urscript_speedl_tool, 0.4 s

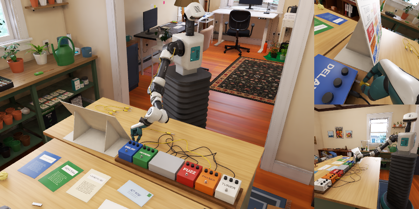R -136 1001 1362, -11 95 -30, -85 7 53, 0, tips 14 35 123, 16 56 125, 7 45 63, -10 43 56, -22 42 51. Base. Camera 1051, 0 48 88, 100 0 0

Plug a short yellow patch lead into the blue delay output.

speedl(in_tool([-0.007, -0.001, 0.001, 0.00, -0.01, 0.00]), a=5)
rq_move(246)
set_thumb([-0.009, -0.026, 0.003])
set_index([-0.003, 0.026, 0.005])
set_middle([0.000, 0.000, -0.003])
set_ring([0.001, -0.002, 0.001])
set_little([-0.001, 0.000, -0.002])
set_base([0.000, 0.000, 0.000])
